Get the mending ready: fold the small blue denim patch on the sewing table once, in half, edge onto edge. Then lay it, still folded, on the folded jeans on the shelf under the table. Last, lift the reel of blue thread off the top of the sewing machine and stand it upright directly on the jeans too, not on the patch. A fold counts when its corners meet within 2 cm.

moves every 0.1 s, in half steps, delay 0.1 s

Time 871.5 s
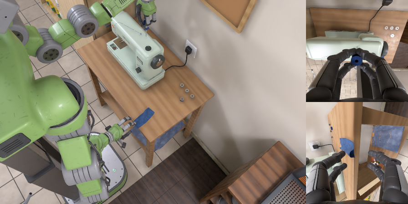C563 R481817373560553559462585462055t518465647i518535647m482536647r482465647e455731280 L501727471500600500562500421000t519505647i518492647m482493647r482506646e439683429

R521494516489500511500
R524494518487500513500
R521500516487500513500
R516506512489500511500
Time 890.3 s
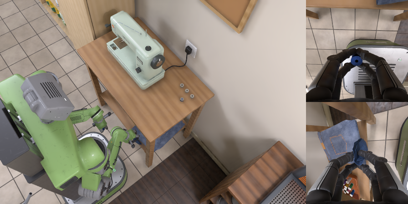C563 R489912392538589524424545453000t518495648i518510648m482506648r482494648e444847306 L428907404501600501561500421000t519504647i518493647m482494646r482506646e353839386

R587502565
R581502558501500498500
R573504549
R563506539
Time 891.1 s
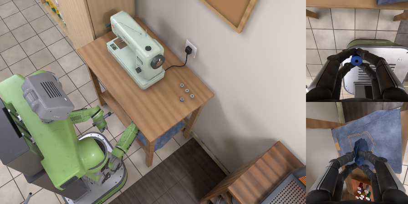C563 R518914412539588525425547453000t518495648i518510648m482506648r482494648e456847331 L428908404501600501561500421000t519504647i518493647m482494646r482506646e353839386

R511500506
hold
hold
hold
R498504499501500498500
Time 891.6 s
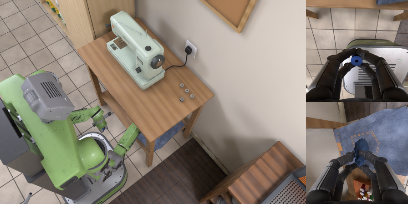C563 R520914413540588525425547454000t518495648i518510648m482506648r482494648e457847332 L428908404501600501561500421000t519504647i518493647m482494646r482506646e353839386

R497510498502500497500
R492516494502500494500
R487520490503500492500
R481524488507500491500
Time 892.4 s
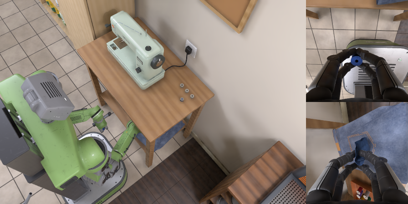C563 R513923409551580531432559458000t518495648i518510648m482506648r482494648e451850323 L428908404501600501561500421000t519504647i518493647m482494646r482506646e353839386

R474528482509500485500
R472528484508500486500
R474528485508500486500
R477528484510498487500
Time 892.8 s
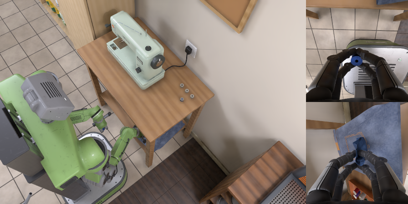C563 R508929406559573536438569462000t518495648i518510648m482506648r482494648e448851317 L428908404501600501561500421000t519504647i518493647m482494646r482506646e353839386

R478528486509498489500
R481526488506500492500
R485524491505500494500
R487522490502500494500
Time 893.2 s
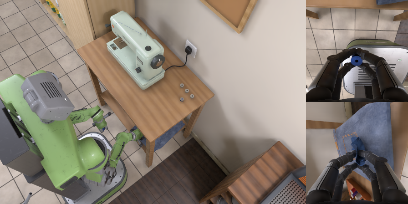C563 R504934403563567540443575465000t518495648i518510648m482506648r482494648e447852315 L428908404501600501561500421000t519504647i518493647m482494646r482506646e353839386

R488518493504500495500
R491514495
R494510495501500498500
hold
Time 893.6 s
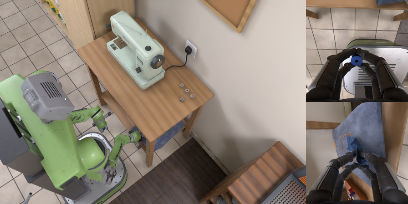C563 R502937402565564541445577466000t518495648i518510648m482506648r482494648e447853315 L428908404501600501561500421000t519504647i518493647m482494646r482506646e353839386

hold
R500500500
hold
R502498501
R508490503498500503500
R514478508495500506500
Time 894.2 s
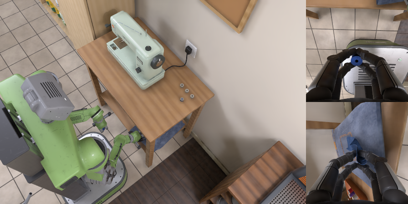C563 R502937403564565540445576466000t518495648i518510648m482506648r482494648e447853315 L428908404501600501561500421000t519504647i518493647m482494646r482506646e353839386

R522464514494500511500
R531456519492500514500
R538450522489500517500
R542450525488500519500
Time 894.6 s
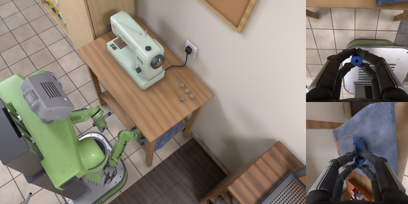C563 R508928406558573536438568461000t518495648i518510648m482506648r482494648e448851318 L428908404501600501561500421000t519504647i518493647m482494646r482506646e353839386

R544448529488500519500
R544450529488500519500
R545456527488500516500
R546466528490500513500
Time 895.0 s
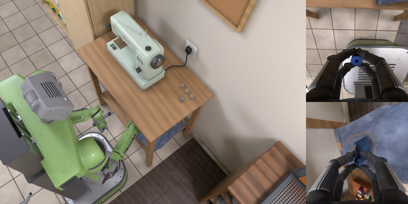C563 R518918412547583530429556456000t518495648i518510648m482506648r482494648e453848327 L428908404501600501561500421000t519504647i518493647m482494646r482506646e353839386

R545474527491500511500
R542480525495500509500
R534490521496500505500
R525502514
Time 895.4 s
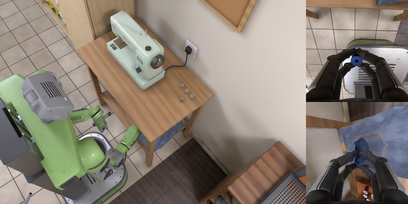C563 R526915417541587526426549454000t518495648i518510648m482506648r482494648e461845337 L428908404501600501561500421000t519504647i518493647m482494646r482506646e353839386

R511512506502500497500
R498520499505500494500
R483526489507500488500
R475526483509500485500
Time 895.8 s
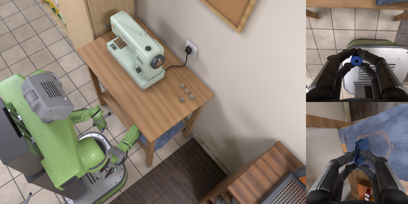C563 R527919418545585528428553455000t518495648i518510648m482506648r482494648e460846336 L428908404500600501561500421000t519504647i518493647m482494646r482506646e353839386

R469528481511500483500
R468528480512500481500
R466530479513500480500
R466530479513500480500
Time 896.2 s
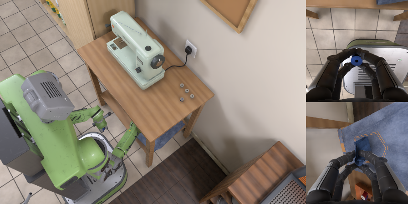C563 R520925414556575534436566460000t518495648i518510648m482506648r482494648e453850328 L428908404500600501561500421000t519504647i518493647m482494646r482506646e353839386

R468532480512500481500
R472532481511500486500
R474532482510500487500
R475530483508500486500
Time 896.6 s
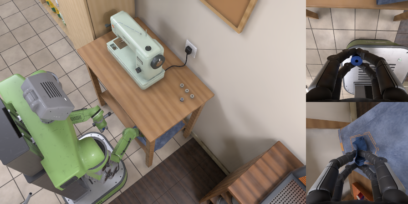C563 R514932410564566540444576465000t518495648i518510648m482506648r482494648e450852322 L428908404501600501561500421000t519504647i518493647m482494646r482506646e353839386

R479526488507500491500
R482524491506500492500
R486518492
R489512494502500497500
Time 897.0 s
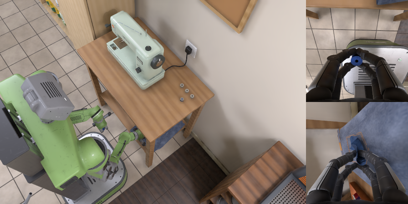C563 R510936408568560542449580468000t518495648i518510648m482506648r482494648e449853322 L428908404501600501561500421000t519504647i518493647m482494646r482506646e353839386

R494506495
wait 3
Rt500507496i500488495m500490495r500510495
R501500498t500500498i500495497m500498497r500502497
Rt500491499i500504498m500508499r500492499
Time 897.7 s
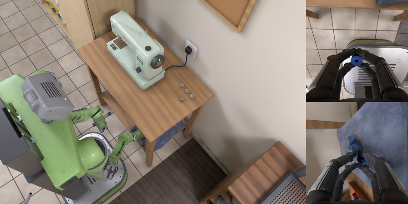C563 R510937407569559543450581469000t518495648i518510648m482506648r482494648e449853322 L428908404501600501561500421000t519504647i518493647m482494646r482506646e353839386

Rt500489499i500507499m500511499r500489499
Rt500489500i500509500
Rt500494500i500505500
Rt500498500
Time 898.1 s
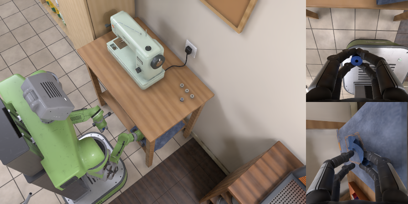C563 R510937407569559543450581469017t518483647i518516647m482515646r482485646e449853322 L428908404501600501561500421000t519504647i518493647m482494646r482506646e353839386

hold
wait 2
R498500499
R496500499
R492498497
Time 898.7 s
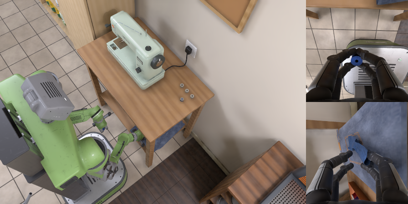C563 R509938407569559543450581469018t518482647i518517646m482517647r482483647e449853322 L428908404501600501561500421000t519504647i518493647m482494646r482506646e353839386

R491498493
R487498490
R483500487
R480498487
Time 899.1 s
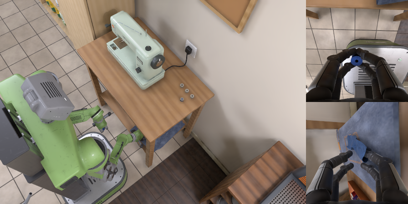C563 R507937405569559543450581469018t518482647i518517646m482517647r482483647e448853319 L428908404501600501561500421000t519504647i518493647m482494646r482506646e353839386

R475494486499500502500
R474486482496500505500
R469476478494500511500
R464464472488500519500
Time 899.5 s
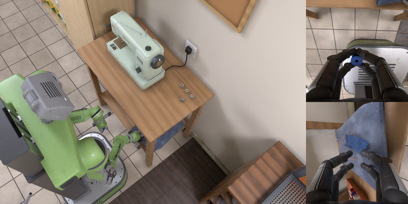C563 R501934401566563541446578467018t518482647i518517646m482517647r482483647e447853312 L428908404501600501561500421000t519504647i518493647m482494646r482506646e353839386

R460456467482500526500
R461450462477500536500
R462446461475500542500
R466450466478500538500
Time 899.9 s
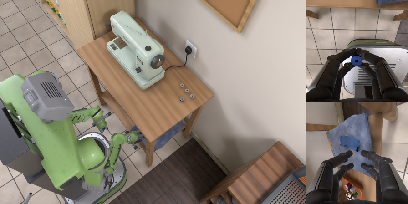C563 R492925393548582530430557457018t518483647i518517646m482517647r482483647e444849303 L428908404501600501561500421000t519504647i518493647m482494646r482506646e353839386

R474462475484500528500
R487478485489500517500
R495492494494500508500
hold
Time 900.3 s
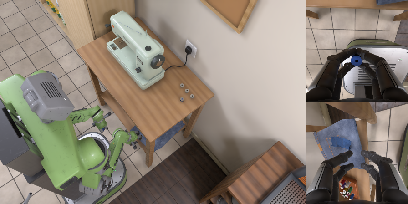C563 R487919389536590523423543452018t518483647i518517646m482517647r482483647e443848302 L428908404501600501561500421000t519504647i518493647m482494646r482506646e353839386

hold
hold
L517504508
L535510520
